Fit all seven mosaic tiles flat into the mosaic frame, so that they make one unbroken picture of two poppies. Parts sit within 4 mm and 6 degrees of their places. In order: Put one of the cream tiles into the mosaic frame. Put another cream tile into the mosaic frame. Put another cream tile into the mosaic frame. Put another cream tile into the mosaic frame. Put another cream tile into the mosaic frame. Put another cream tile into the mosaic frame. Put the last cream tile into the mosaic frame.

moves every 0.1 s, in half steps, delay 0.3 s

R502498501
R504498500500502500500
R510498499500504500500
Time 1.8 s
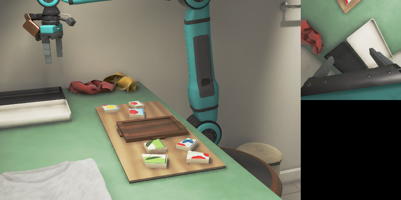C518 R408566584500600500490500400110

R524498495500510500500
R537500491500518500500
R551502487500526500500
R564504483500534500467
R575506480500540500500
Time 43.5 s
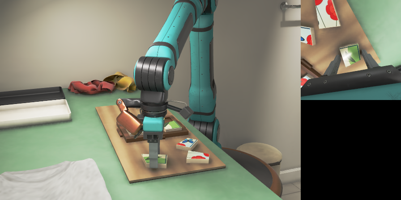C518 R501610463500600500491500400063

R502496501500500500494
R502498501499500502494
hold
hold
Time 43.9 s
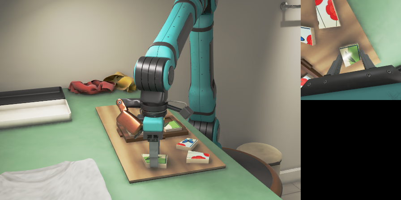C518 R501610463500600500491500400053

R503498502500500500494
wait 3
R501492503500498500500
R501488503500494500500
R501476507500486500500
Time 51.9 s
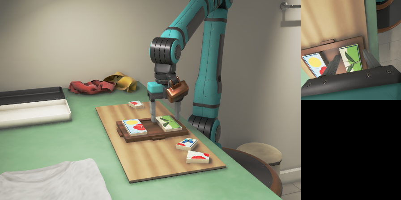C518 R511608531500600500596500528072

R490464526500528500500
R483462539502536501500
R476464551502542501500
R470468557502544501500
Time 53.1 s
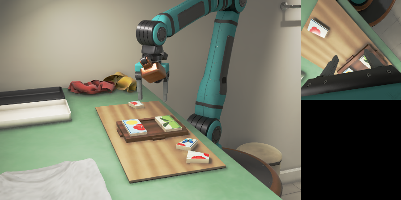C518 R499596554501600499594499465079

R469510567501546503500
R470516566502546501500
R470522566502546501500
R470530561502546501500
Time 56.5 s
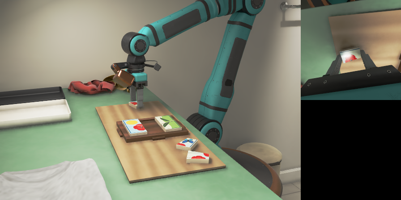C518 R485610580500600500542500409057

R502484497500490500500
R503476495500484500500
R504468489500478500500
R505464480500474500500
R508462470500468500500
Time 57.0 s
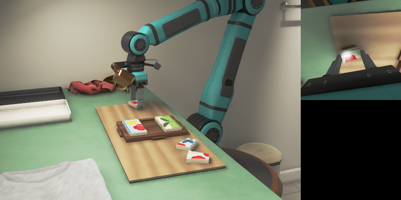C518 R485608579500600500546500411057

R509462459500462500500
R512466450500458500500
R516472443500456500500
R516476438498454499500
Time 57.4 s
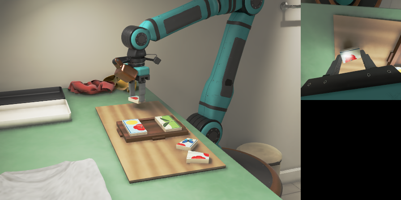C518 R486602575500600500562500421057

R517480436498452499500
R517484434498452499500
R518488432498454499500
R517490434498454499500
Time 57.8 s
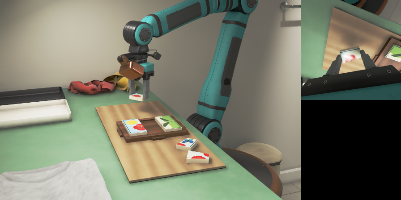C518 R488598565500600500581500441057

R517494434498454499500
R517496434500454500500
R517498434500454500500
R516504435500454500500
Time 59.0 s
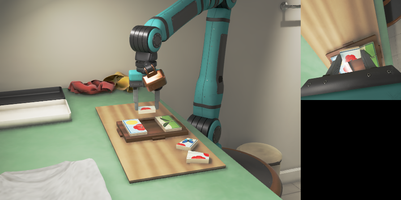C518 R495600532500600501599500517057

R503512495498490499500
hold
R502500501
hold
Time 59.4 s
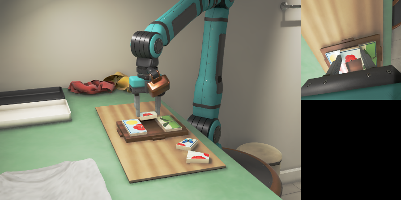C518 R496604530500600500596500528057

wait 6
R502500501
R501504498
R501508498502498501500
R501510498
R502510501
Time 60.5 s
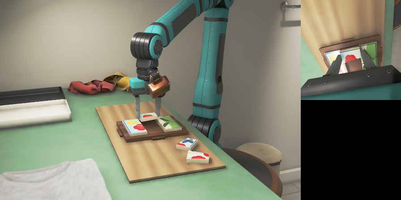C518 R496604530501600500596500528057

R502508501
hold
hold
hold
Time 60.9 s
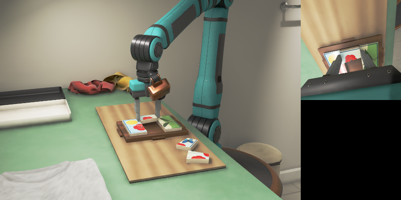C518 R496606530500600501596500529057

R503498502
hold
hold
R502498501
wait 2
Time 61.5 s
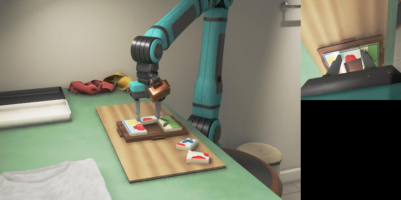C518 R496607530500600501596500529057

hold
R501498503499500502514
R501500503499500502511
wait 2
R502498501
hold
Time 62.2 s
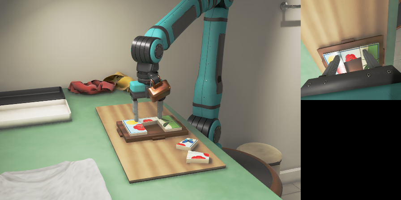C518 R496607530500600500596500529068

hold
R503492499500498500500
R505484498500494500500
R509472491500490500500
R514464483500484500511
R524458465500478500500
R536458452500472500500
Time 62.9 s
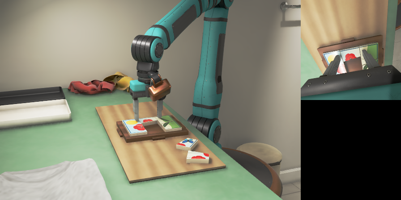C518 R497605529500600500595500532068

R547462437500468500500
R552468428498464499500
R557480422498464499500
R559488419498462499500
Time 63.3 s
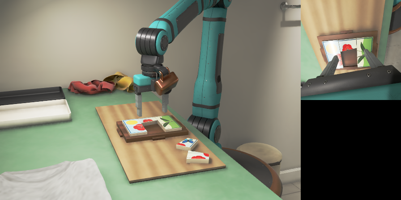C518 R502598522499600500589500546079

R560498417500462500500
R560504417500462500500
R559516419500464500500
R557524422499464497500
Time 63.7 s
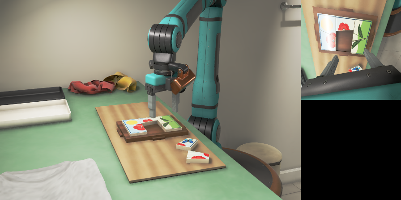C518 R511596508499600500577500564079

R551538430499464497500
R543546439498466499500
R533550454498472499500
R524546470498476499500
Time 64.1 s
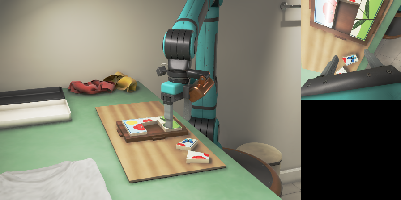C518 R521600495500600501561500579079

R513536485498484499500
R507526495500488500500
R504514500
hold
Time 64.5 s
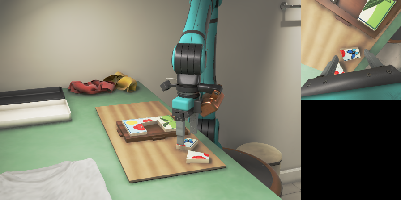C518 R525608488500600500548500588079

hold
hold
hold
hold
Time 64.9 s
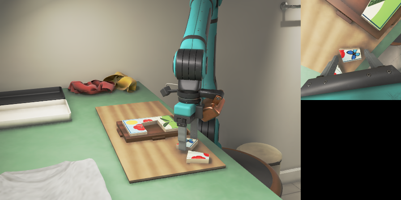C518 R526610488500600500546500589079

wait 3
R502498501500500500495
R501498503
R501498503500500500494
hold
R502498501500500500494
hold
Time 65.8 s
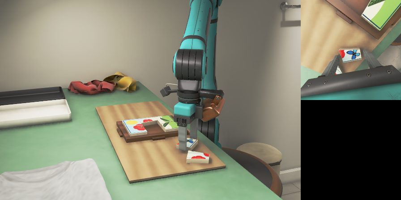C518 R525610488500600500546500589068

R502498501500500500494
hold
R501498503500500500494
hold
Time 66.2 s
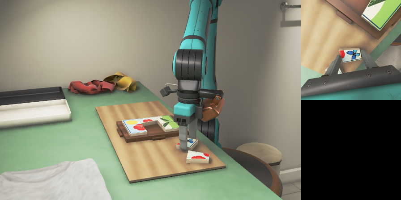C518 R525610488500600500546500589058

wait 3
R502494501499502502500
R501488503497506501500
R501480503498510499500
R499472506500514500500
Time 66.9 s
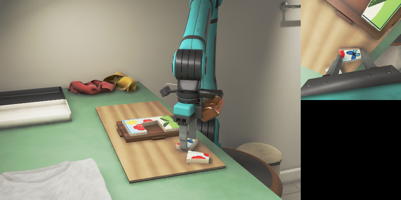C518 R525610488500600500546500589057

R492464509500520500500
R485456515500524500500
R476452523500530500500
R467454534500536500500
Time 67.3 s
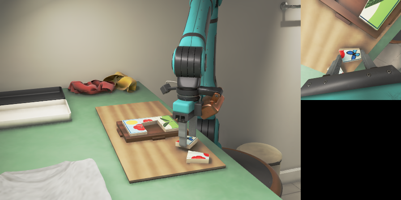C518 R525607489500600500551500586057

R458462545500540500500
R452470553499542502500
R446480555501542503500
R445490557502542501500
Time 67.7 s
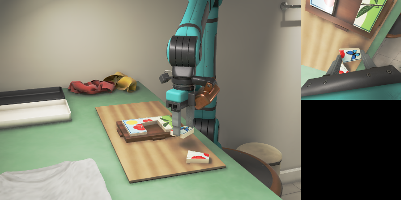C518 R520600492501600500566500575057

R446500555502542501500
R449510554500540500500
R456516546501536503500
R464522539501532503500
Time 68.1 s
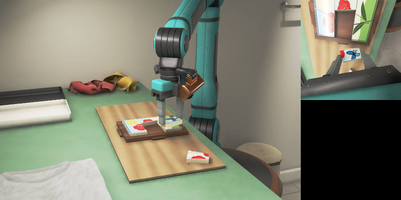C518 R511597502500600500583500556057

R475524527501526503500
R485524519500520500500
R493520512500514500500
R499512506500510500500
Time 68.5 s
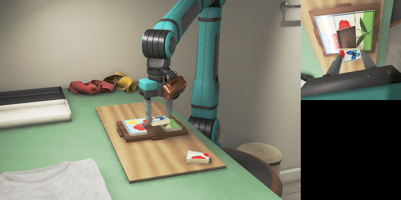C518 R503600509500600500593500537057

R501506503
hold
hold
hold
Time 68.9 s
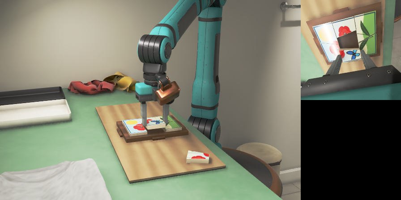C518 R502604511500600500596500529057

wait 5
R502500501
R501502498
R501506498
R500508500
R502510501
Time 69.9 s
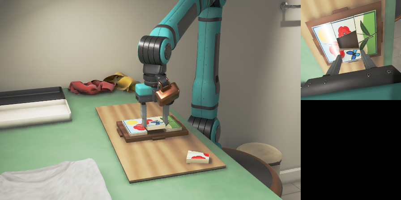C518 R502604511500600500596500528057

R501508503
hold
R502500501
hold
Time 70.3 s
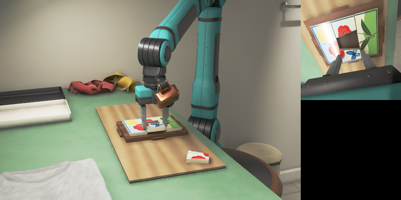C518 R501606511500600500596500528057

R502498501
hold
hold
hold
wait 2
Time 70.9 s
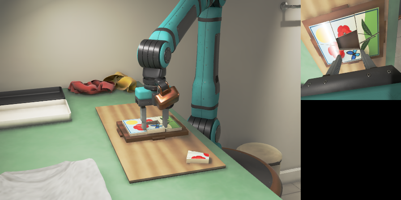C518 R501607511500600500596500528057

hold
hold
R503498502
R503500502500500500514
R503500502500500500511
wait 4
R502492501500502500500
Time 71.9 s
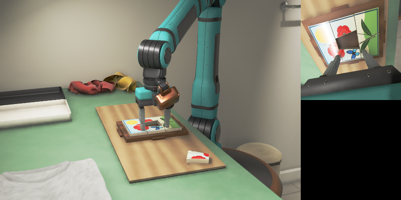C518 R502607511500600500596500528068

R503486499500504500500
R506474494499506502500
R511464485499508502511
R521460471500512500500
R531460458500516500500
R540464445500518500500
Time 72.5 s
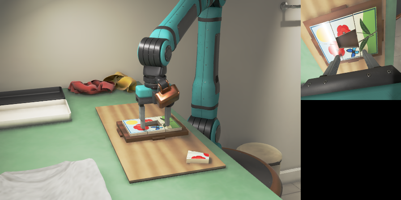C518 R502604510500600500597500525076

R545470436498518499500
R548478431498518499500
R550486427498520499500
R552492428500520500500
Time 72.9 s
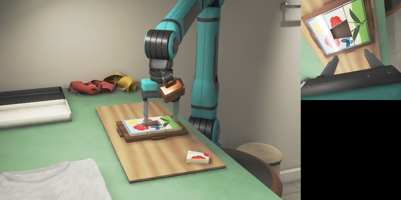C518 R508598501499600500599501516079

R551498425500520500500
R551504425500520500500
R548510426498520499500
R548518426498520499500
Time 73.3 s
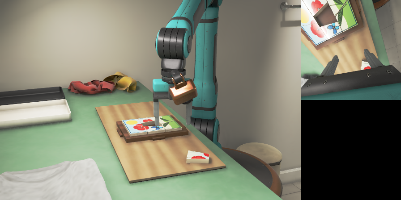C518 R516596488499600500600501504079

R546524430498520499500
R542534437500518500500
R537540447500518500500
R528544463498514499500
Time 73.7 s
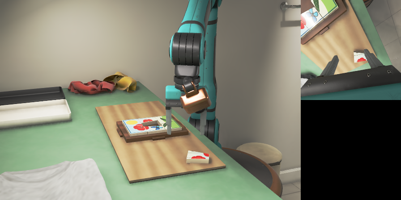C518 R524599475500600500600500492079

R520542477498512499500
R510534490498508499500
R506524497500506500500
R503512499
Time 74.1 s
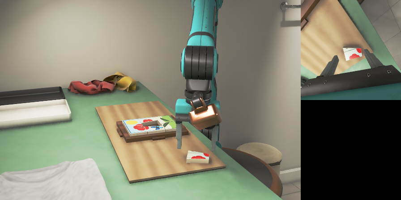C518 R529606468500600500599500483079

R503504499
hold
hold
hold
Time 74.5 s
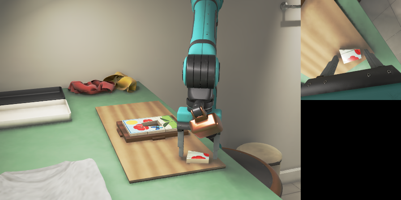C518 R530610467500600500598500480079

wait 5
R502498501500500500494
hold
hold
R501496503499500502494
hold
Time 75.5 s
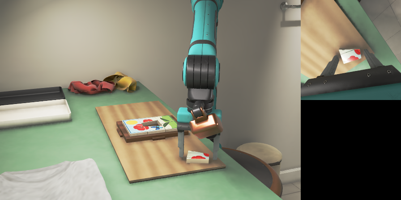C518 R530610467500600500598500480073

R503498502500500500494
R502498501
R502498501500500500494
hold
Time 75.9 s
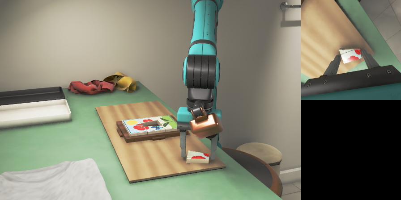C518 R530610467500600500598500480061

R502498501500500500494
hold
hold
hold
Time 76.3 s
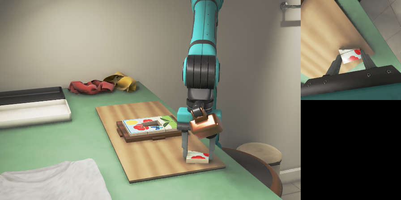C518 R530610467500600500598500480057

hold
R501494503499504502500
R501490503499508502500
R500484504500514500500
R499478506500522500500
R497472510500530500500
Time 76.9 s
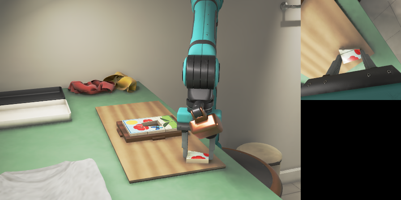C518 R530610467500600500598500479057

R494468515500536500500
R490466522500542500500
R485466526500546500500
R482470531499548502500
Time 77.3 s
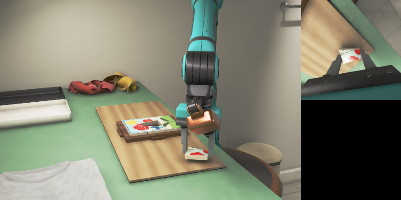C518 R529606468500600500594500466057

R483474534499548502500
R484476537500548500500
R481478538500548500500
R478480538500548500500
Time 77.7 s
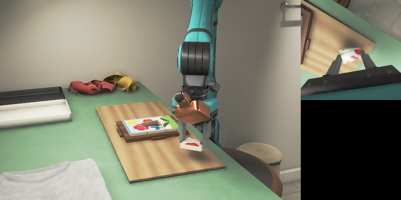C518 R526601472500600500581500442057

R478482538500548500500
R480484539502548501500
R480488539502548501500
R479490541502548501500
